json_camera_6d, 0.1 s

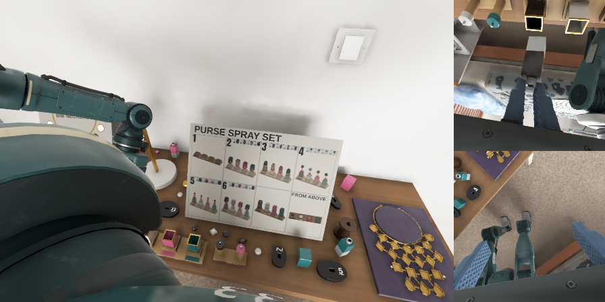R 410 152 150, 0 74 67, 74 45 -50, 110. L -281 113 533, -28 96 2, 91 28 -30, 12. Base. Head 42 42. Camera 627, 0 -74 -67
{"right": {"position": [0.410, 0.152, 0.150], "rotation": [0.669, -0.497, 0.553, 0.743, 0.448, -0.497], "gripper": 0.110}, "left": {"position": [-0.281, 0.113, 0.533], "rotation": [0.295, 0.070, 0.953, 0.912, 0.275, -0.303], "gripper": 0.012}, "base": [0.000, 0.000, 0.000], "head": [0.733, 0.733]}

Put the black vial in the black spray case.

{"right": {"position": [0.410, 0.152, 0.150], "rotation": [0.669, -0.497, 0.553, 0.743, 0.448, -0.497], "gripper": 0.110}, "left": {"position": [-0.294, 0.124, 0.539], "rotation": [0.357, 0.091, 0.930, 0.869, 0.332, -0.366], "gripper": 0.000}, "base": [0.000, 0.000, 0.000], "head": [0.732, 0.733]}
